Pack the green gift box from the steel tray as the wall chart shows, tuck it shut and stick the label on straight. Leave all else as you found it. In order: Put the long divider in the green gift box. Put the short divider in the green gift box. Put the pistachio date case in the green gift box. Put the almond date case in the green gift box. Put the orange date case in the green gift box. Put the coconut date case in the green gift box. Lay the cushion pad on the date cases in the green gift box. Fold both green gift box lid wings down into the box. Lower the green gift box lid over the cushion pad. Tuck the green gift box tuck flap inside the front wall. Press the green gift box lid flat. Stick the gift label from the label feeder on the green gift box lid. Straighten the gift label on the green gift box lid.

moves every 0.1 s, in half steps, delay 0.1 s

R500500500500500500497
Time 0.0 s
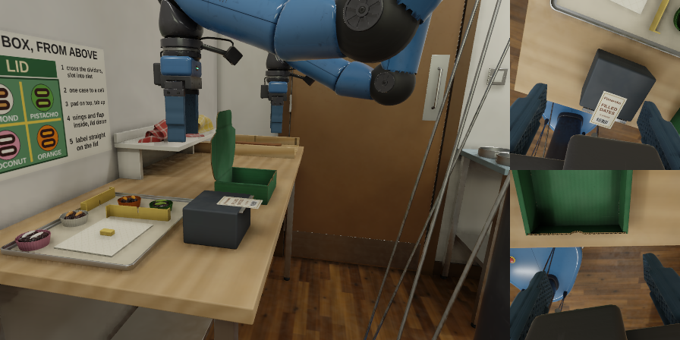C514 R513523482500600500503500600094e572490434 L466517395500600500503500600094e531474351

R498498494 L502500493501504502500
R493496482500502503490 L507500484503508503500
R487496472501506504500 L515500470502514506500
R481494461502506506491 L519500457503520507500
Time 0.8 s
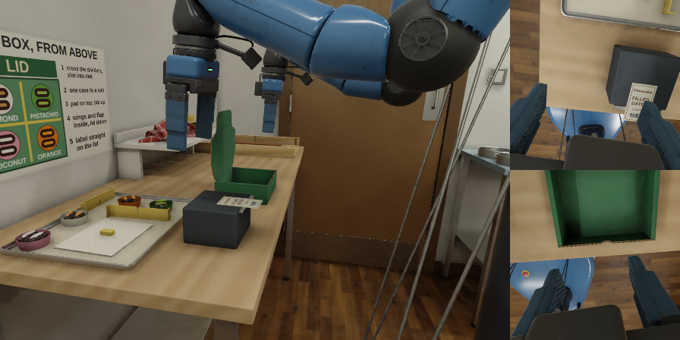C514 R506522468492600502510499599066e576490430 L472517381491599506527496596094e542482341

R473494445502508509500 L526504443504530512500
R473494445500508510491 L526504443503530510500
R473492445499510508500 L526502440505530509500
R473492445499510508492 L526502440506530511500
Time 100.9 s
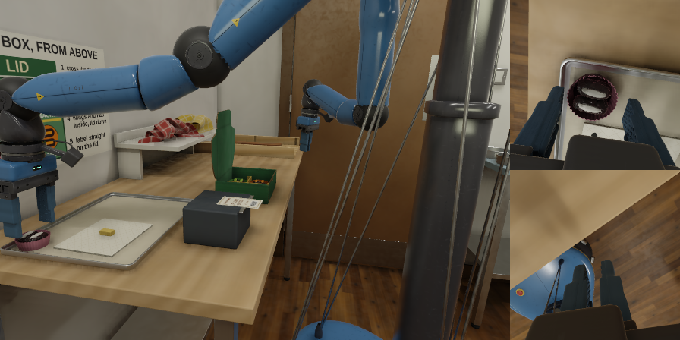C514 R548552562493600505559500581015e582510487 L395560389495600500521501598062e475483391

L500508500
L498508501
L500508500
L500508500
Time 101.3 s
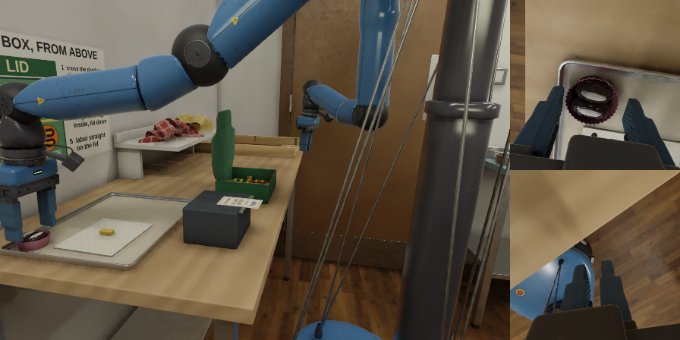C514 R548552562493600505559500581015e582510487 L395562389495600500521501598062e475482391

L500508500
L500508500
L500508500
L502508499
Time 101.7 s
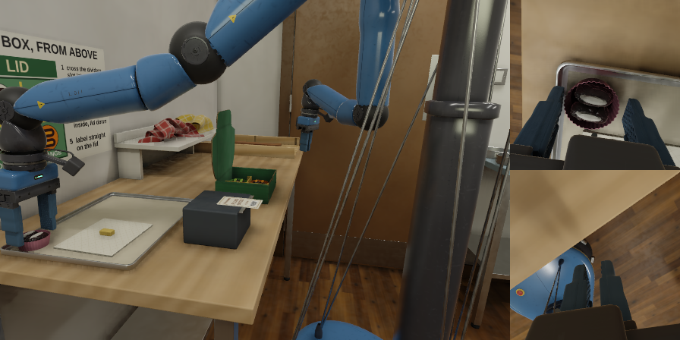C514 R548552562493600505559500581015e582510487 L395564389495600500521501598062e474481391

hold
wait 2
L500500500500500500497
L500500500500500500508
hold
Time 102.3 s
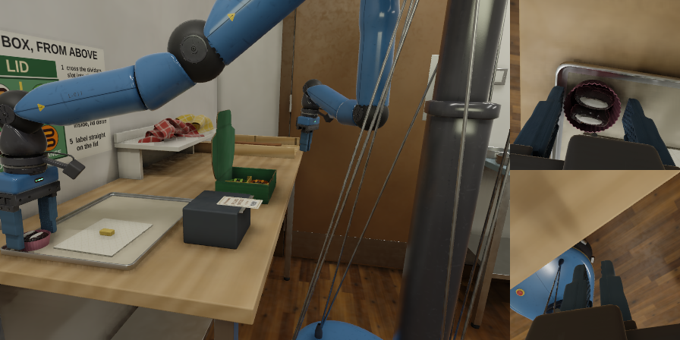C514 R548552562493600505559500581015e582510487 L395566389495600500521501598062e473480391

hold
L500500500500500500497
hold
L500498500
L500498500500500500508
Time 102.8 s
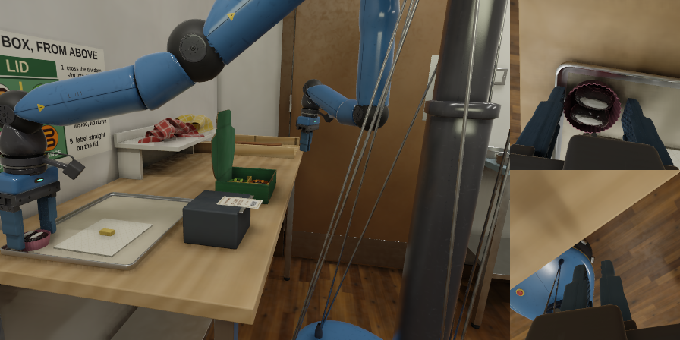C514 R548552562493600505559500581015e582510487 L395566389495600500521501598060e473480391

L500500500500500500497
hold
hold
hold
L500498500500500500497
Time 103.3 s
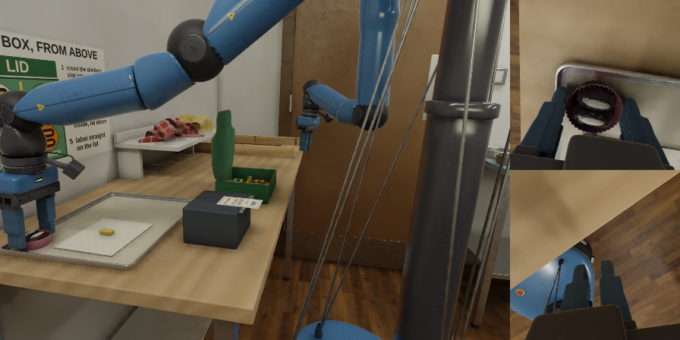C514 R548552562493600505559500581015e582510487 L395566389495600500521501598054e473480391

hold
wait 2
L501488502
L501476502
L503468500
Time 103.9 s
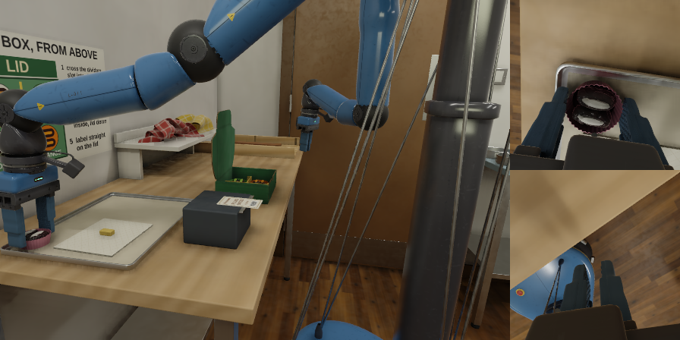C514 R548552562493600505559500581015e582510487 L395564389495600500521501598053e474481391

L504462502
L506462501
L510468502
L519472508
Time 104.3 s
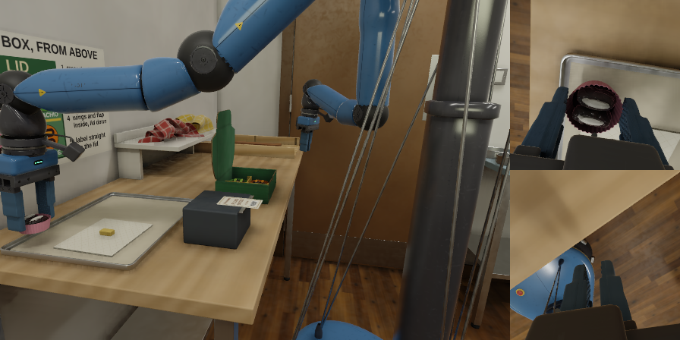C514 R548552562493600505559500581015e582510487 L396557390495600500521501598053e478485391

L535474515
L556476524501500502500
L571476530
L580480533501500502500
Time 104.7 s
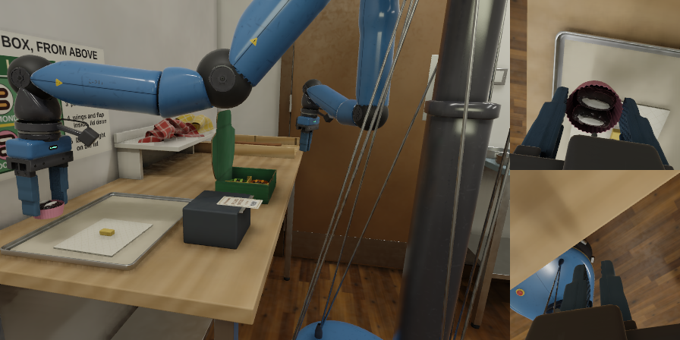C514 R547552562493600505559500581015e582510487 L403551393494600501521500598053e487492393

L583484536
L579488534
L572490532500500500500
L569492532
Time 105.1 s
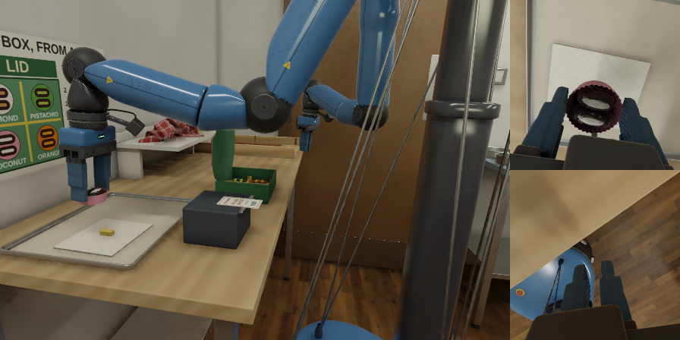C514 R548552562493600505559500581015e582510487 L421547401493600501521500598053e503502395

L571492530
L572492529501500502500
L572492529
L571494530
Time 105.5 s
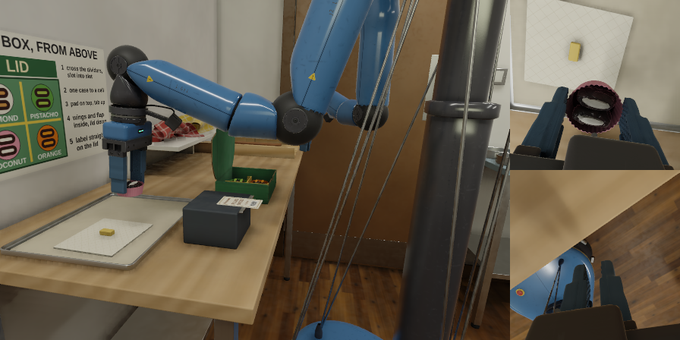C514 R548552562493600505559500581015e582510487 L437545407492600501521500598053e518507396

L569496532
L570498533
L570498533
L572500532500498500500
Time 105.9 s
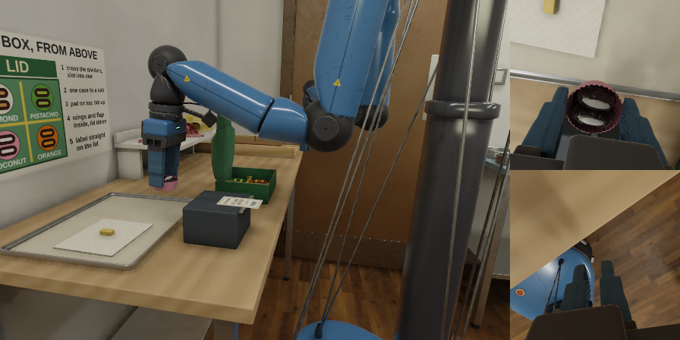C514 R548552562493600505559500581015e582510487 L452543414491600501521500598053e531510395

L573500533
L573502536502498499500
L571504538502498499500
L567502538502498499500
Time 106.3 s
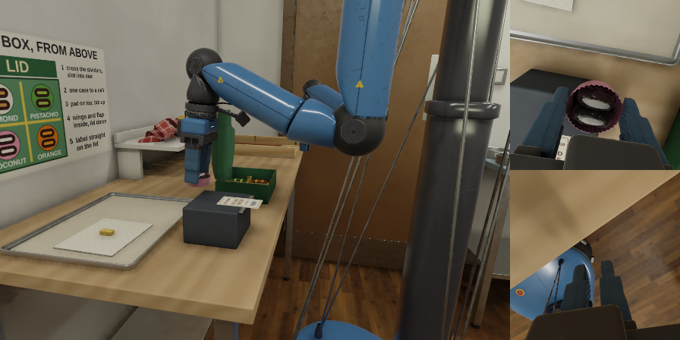C514 R548552562493600505559500581015e582510487 L469544422491600501519501598053e544510392

L560502542
L552504548499500498500
L545506553
L541508560496500498500
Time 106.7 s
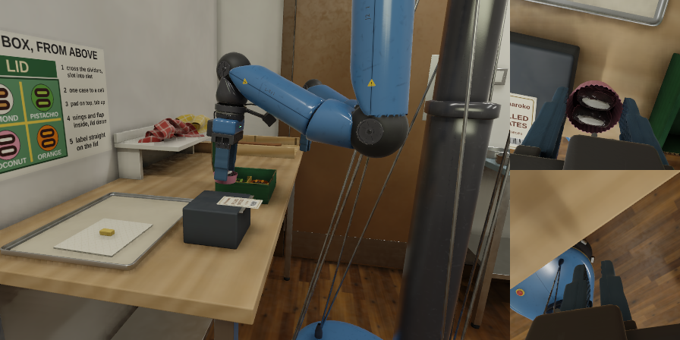C514 R548552562493600505559500581015e582510487 L482544432491600501518501598053e549510387

L537512565494500499500
L534516568493500498500
L530516569493500498500
L524516565494500499500
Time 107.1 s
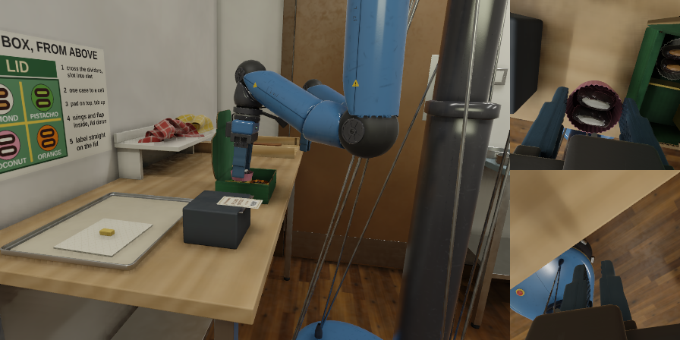C514 R548552562493600505559500581015e582510487 L491547445492600496518506598053e545510388

L521516561494500499500
L519516552496500498500
L515514544496500498500
L511514540496500498500
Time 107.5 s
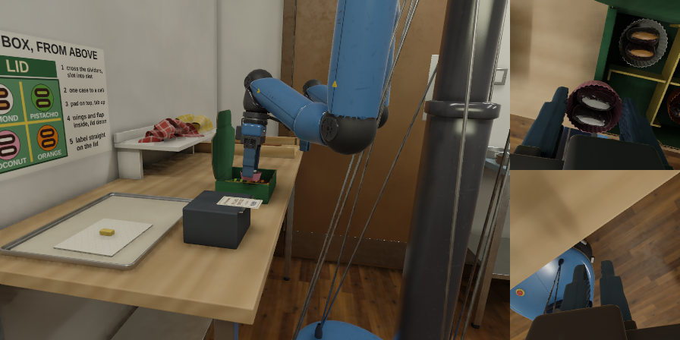C514 R548552562493600505559500581015e582510487 L496551458492599491518511598053e539510396

L508512535497500500500
L506510526497500500500
L506506521
L504502512
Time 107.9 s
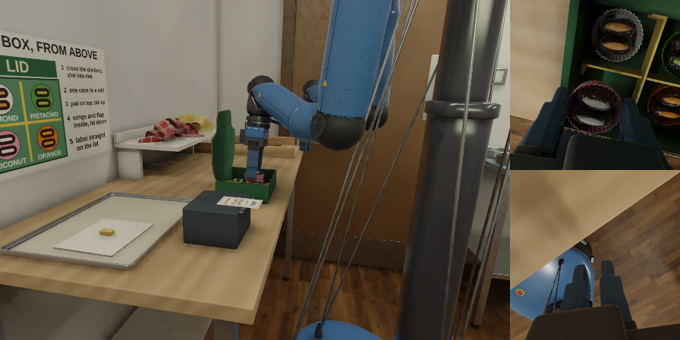C514 R548552562493600505559500581015e582510487 L498554466492599488518514597053e536510402

L501500504500500500500
hold
hold
L500502497
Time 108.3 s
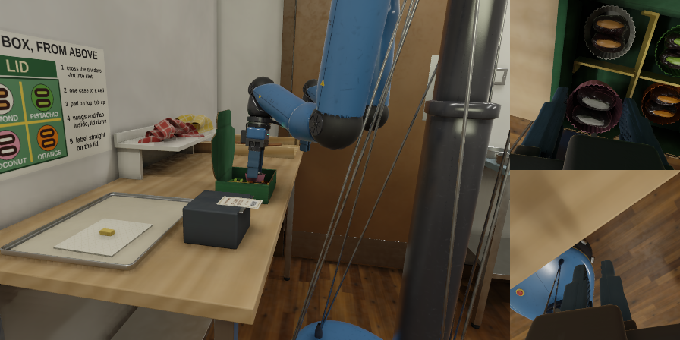C514 R548552562493600505559500581015e582510487 L498554468493599487518514597053e536510404

L500506497
L499510498
L499510498
L500510500
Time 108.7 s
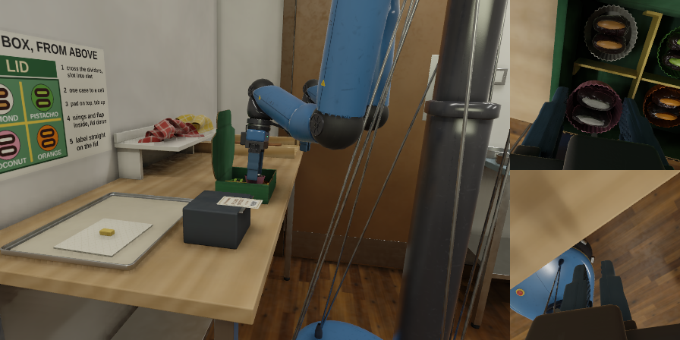C514 R548552562493600505559500581015e582510487 L498556467493599487518514597053e536510403

L500510500
L500508500
L500508500
L500508500
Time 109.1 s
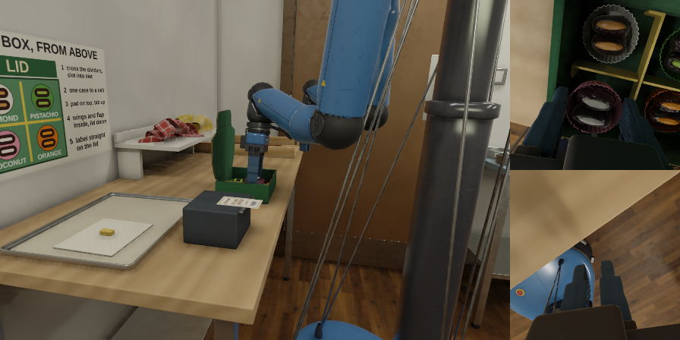C514 R548552562493600505559500581015e582510487 L498558467493599487518514597053e536510403

L500506500
L500506500
L502508499
L502508499
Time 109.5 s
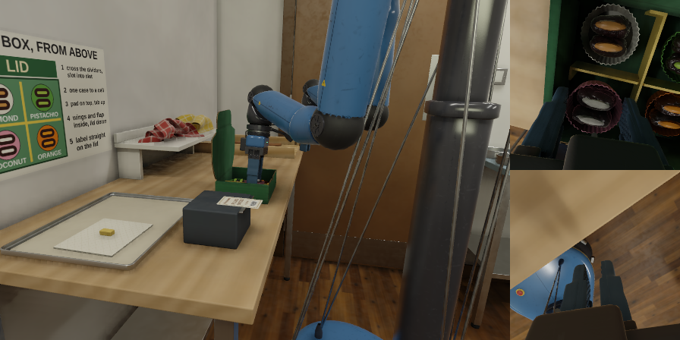C514 R548552562493600505559500581015e582510487 L498560467493599487518514597053e536510403

L500508500
L500508500
L500508500
L500508500
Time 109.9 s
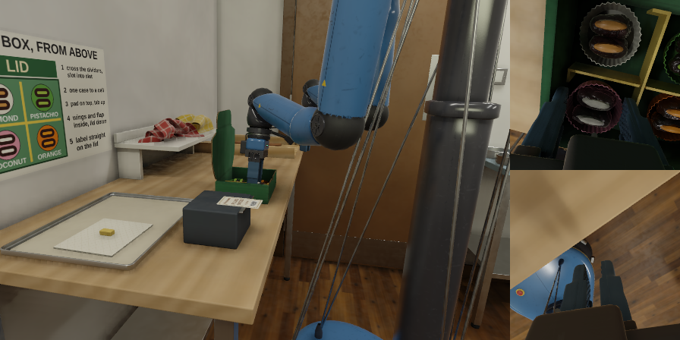C514 R548552562493600505559500581015e582510487 L498561467493599487518514597053e536510402

L500508500
L499506498
L499506498
L500508500
